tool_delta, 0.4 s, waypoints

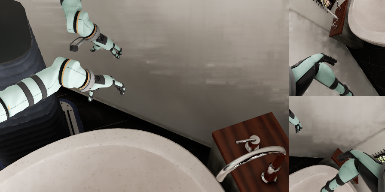R -160 1072 713, 0 100 0, 95 0 32, 81, tips 13 -10 103, 18 89 104, 3 89 105. L -191 1204 989, -12 96 26, -97 -17 16, 81, tips 13 10 103, 18 -89 104, 3 -90 105. Camera 2166, -3 84 55, 100 4 0

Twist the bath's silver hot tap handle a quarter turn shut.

R500500500500500500500 L481576565489515491500t500500500i500500500m500500500
